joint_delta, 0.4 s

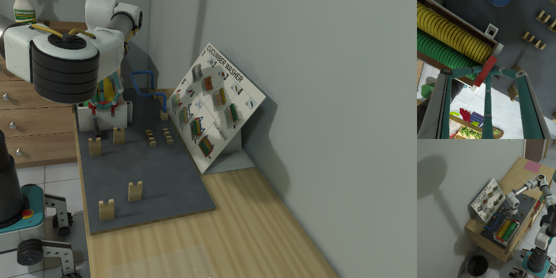R joints 81 56 -84 123 -95 87 -22, 379 -148 105, 0 8 -100, -3 -100 -7, 11, tips 0 -17 198, 5 8 196, -5 8 196. Torso joints 369. Base. Camera 245 -1051 635, 42 71 -57, 90 -41 16

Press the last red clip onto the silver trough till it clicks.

R501500501502502503502489t500505498i502496499m497496500 B500500500
